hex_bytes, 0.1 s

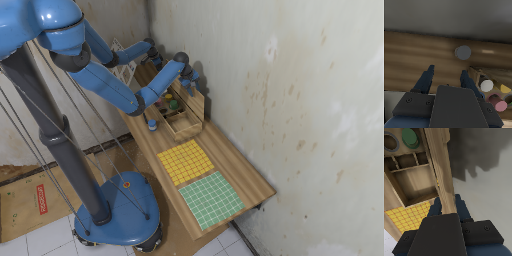R 5 849 1125, 28 95 16, 82 -32 48, 36. L -223 982 1528, 23 97 11, 42 0 -91, 66. Base. Camera 1900, -1 71 71, 100 1 0

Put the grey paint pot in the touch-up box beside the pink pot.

7FF72E7F77928008019E58008008008008008004D8800800800
